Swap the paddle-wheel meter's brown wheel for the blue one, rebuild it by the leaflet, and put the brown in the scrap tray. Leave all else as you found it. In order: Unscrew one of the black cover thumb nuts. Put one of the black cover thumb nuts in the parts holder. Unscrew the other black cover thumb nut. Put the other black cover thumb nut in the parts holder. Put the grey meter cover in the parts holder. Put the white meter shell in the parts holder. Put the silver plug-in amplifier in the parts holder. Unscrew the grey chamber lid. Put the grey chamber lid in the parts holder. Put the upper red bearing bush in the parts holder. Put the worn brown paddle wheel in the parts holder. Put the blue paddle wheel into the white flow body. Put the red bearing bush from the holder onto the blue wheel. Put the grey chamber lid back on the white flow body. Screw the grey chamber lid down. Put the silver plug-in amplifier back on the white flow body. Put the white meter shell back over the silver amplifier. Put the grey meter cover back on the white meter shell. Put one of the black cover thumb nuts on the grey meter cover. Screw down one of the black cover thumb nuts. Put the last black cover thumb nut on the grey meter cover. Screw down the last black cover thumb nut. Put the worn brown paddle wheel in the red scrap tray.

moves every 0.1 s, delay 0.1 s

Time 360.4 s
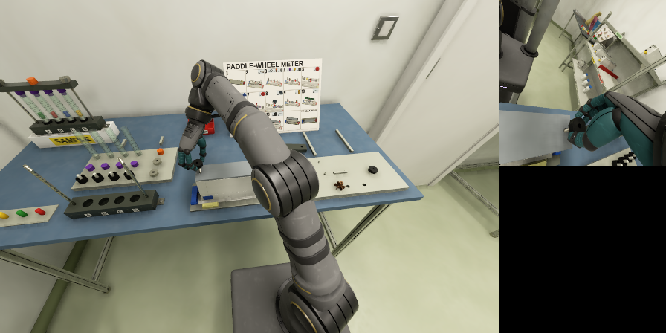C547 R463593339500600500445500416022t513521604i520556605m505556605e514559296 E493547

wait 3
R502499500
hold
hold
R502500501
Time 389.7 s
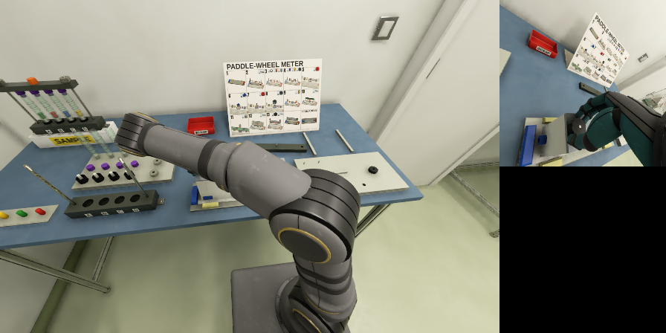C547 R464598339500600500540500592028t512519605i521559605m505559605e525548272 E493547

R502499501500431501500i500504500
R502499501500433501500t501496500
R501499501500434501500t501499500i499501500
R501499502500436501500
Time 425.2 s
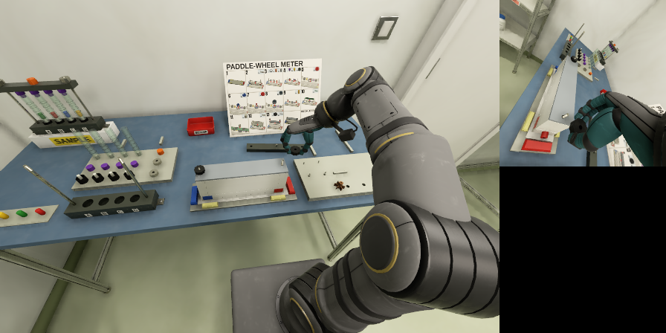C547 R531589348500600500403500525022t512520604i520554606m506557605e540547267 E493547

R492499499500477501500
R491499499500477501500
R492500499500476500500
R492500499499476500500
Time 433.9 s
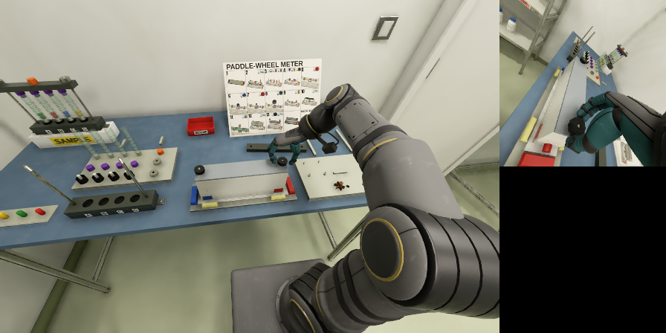C547 R524597346501600501400501508037t513515605i520564605m505564605e538547270 E493547

R500500500499449501500
R500501500498466500500
R500501500499482500500
hold
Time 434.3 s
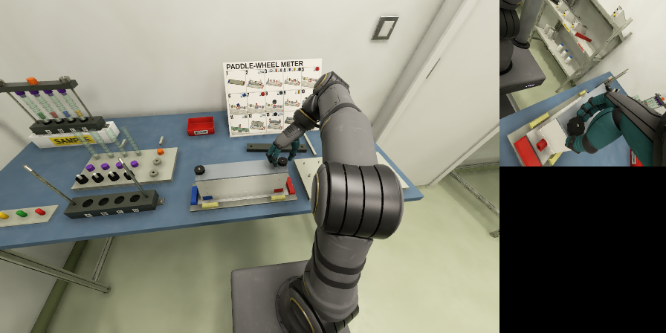C547 R524597346500600500408500460037t513515605i520564605m505564605e531550283 E493547

hold
hold
R500500500500511500500t500504500i500496500m500496500
R500500500500524500500t500506500i500495500m500495500
R501499500500543500500i500495500m500495500
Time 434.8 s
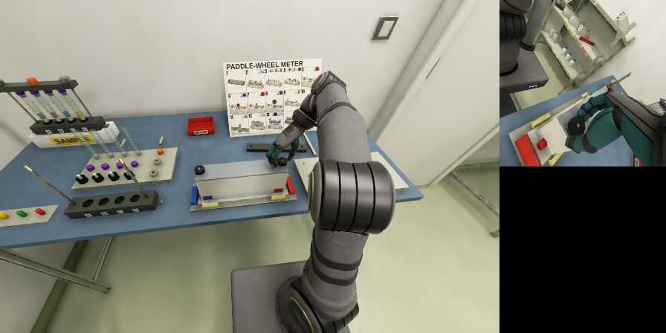C547 R524598346500600500406500465034t513516605i520562605m505562605e532549281 E493547

R501499500500557500500t500505500i500495500m500495500
R501499500500566500500t500500499i500495500m500495500
R500499499500569500500t500499500i500495500m500495500
R500499500500569500500t501502500i499499500m500499500
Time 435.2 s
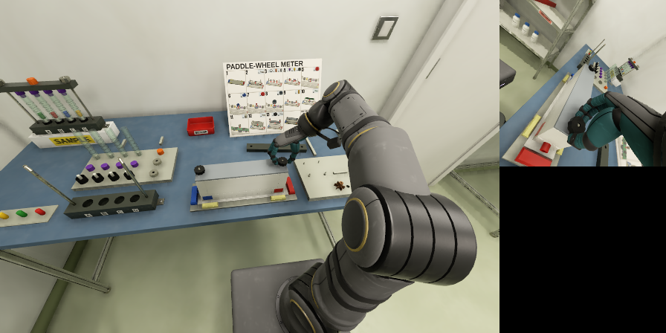C547 R524598346500600499408501538026t512518604i521556606m505557606e543548262 E493547

R501499500501569500500t502511498i499498499m500497498
R501499501501570500500t502517496i498494498m500493497
R501499501501570500500t502520494i498490497m500490496
R500499501501570500500
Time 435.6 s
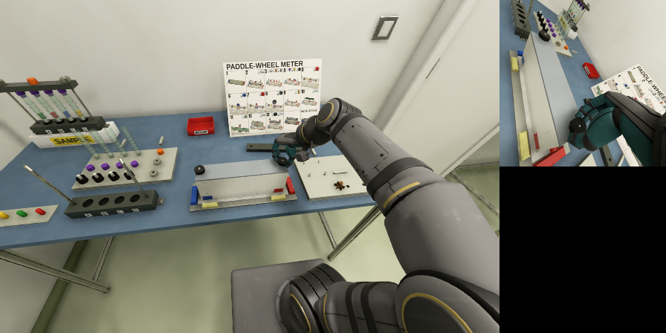C547 R524598346500600499465501594023t512522604i520557605m505557605e542550245 E493547

R500499501501569500500i499489497m499489496
R500499501501569500500
R500499501500570500500
R500499501500570500500
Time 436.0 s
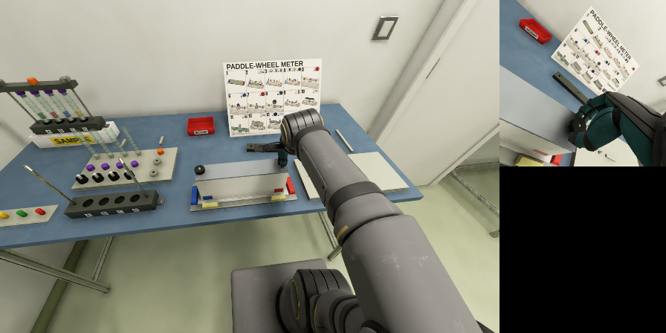C547 R524598346500600499544501590022t512522604i521556605m505557605e529550245 E493547

R500499501500570500500
R500499501501570499500
R500499501501568500500t501514496i498492498m500492497
R500499501501558500500t500505499i499497499m500497499
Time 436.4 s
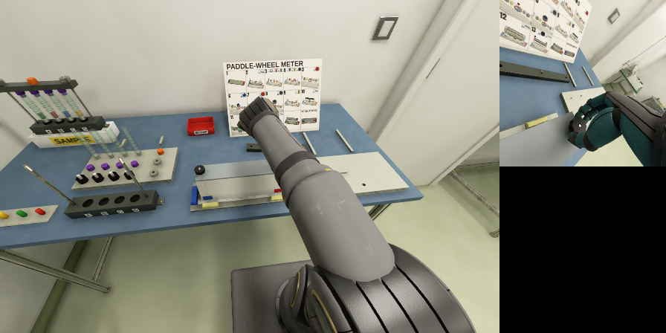C547 R524598346500600500592500538022t512522604i521556605m505557605e528547263 E493547

R500499501500543500500t500499500i500501500m500501500
R500499500499516500500t501499500i500501500m500501500
R500499500499489500500t501498500i500502500m500502500
R500500500500462500500t501498500i500503500m500502500
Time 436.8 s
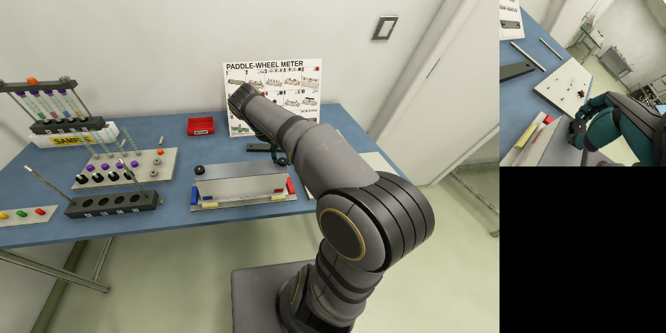C547 R524597346500600500600500495026t511520604i521557605m505559606e532548273 E493547

R500500500500444500500t501495500i500506500m500505500
R501500500500434500500t501496500m500505499
R501499500500431500500m501503499
R501499500500430501500i499501500
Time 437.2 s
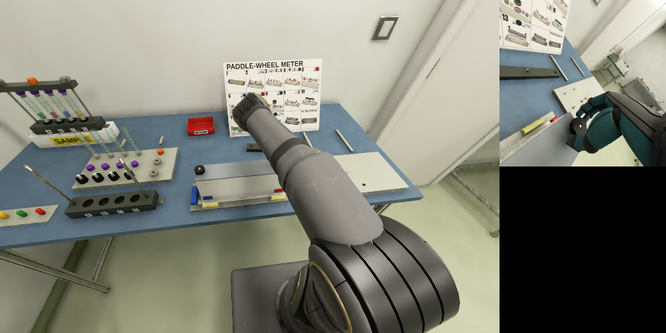C547 R524598346500600499583500555035t512516604i521563605m505563605e525549252 E493547

R501499500501430501500
R501499501501430501500
R501499501501430501500
R501500502500431501500
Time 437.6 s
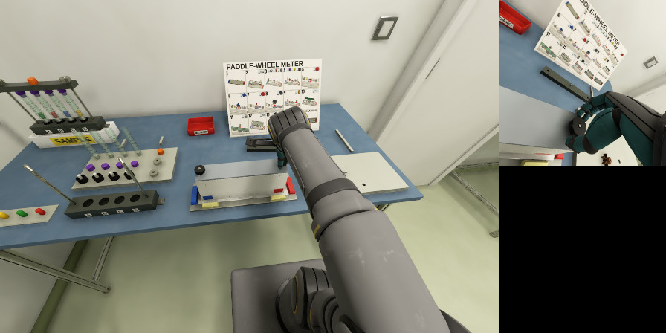C547 R524597346500600499516501599036t513515604i520563605m505564605e534551243 E493547

R501500501500431500500
R500501502500431500500
R500500501500430501500
R500500502500430501500
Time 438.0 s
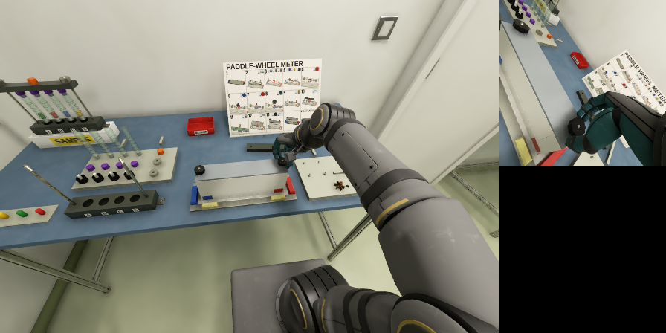C547 R524597346501600499439501580036t513515604i520563605m506564605e545549252 E493547

R500500501500430501500
R500500501500430500500
R500500501500432500500t500503500i500497500m500498500
R499500501500442501500t500505500i500495500m500496500
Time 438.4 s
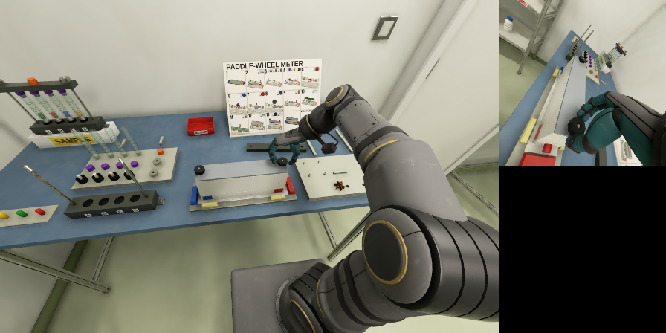C547 R524597346501600500401501510036t513515604i520563605m506564605e537548272 E493547

R500500501499457501500i500495500
R500501500499484500500t500504500i500495500m500496500
R500501500499510500500t500499500i500494500m500496500
R500500500499538500500i500499500m500496500
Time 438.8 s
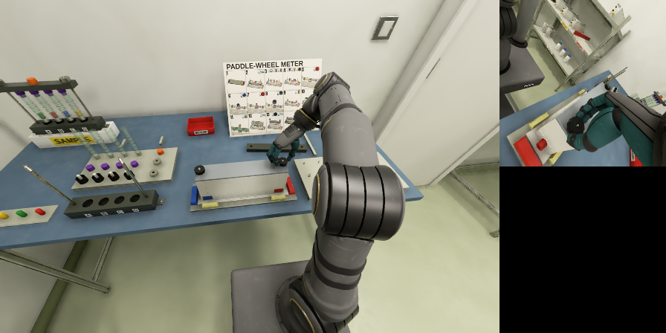C547 R524597346500600501406500467027t513519604i520558606m505559605e532549281 E493547

R501500500499555500500m500496501
R501500500500566500500m500496500
R501500500500569500500m500495500
R501499500501570500500t501507499i500495499m500497499
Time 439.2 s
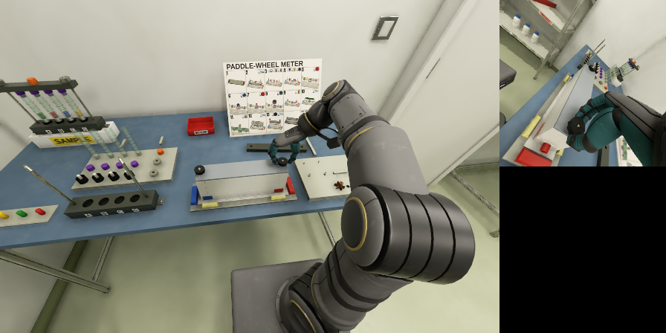C547 R524598346500600499408501538027t513517604i520558606m506556606e543548262 E493547

R501498500501570500500t501514497i499492498m499494497
R501498500501569500500t502520495i499489497m499491496
R500498500501569500500t502518495
R500498501501569499500t503518495i499489497m500489496
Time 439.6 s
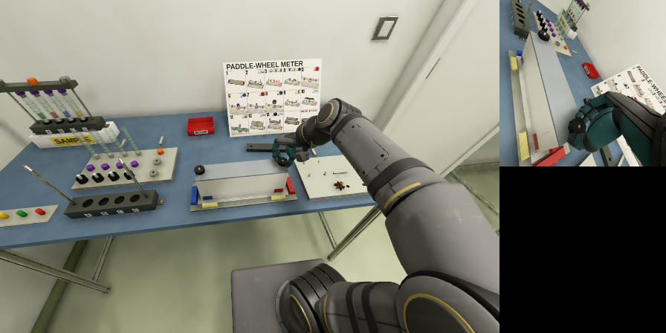C547 R524598346500600499464501593023t512520604i520556605m505556605e543550245 E493547

R500498501501570499500
R500499501501570499500
R500499501500570499500
R500499501500570499500
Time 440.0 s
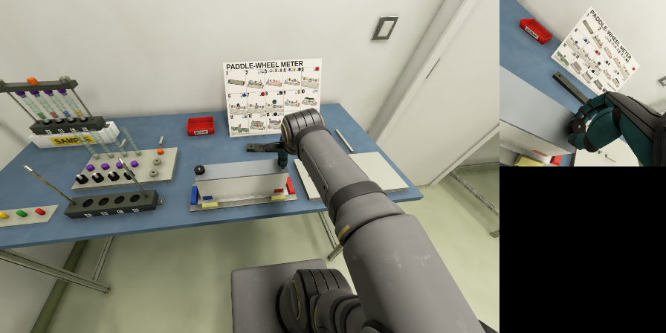C547 R524598346500600499534501594022t511520604i521555605m506556606e529550244 E493547

R499499501500570499500
R499499501501570499500
R499498501501568500500
R499498501500559500500
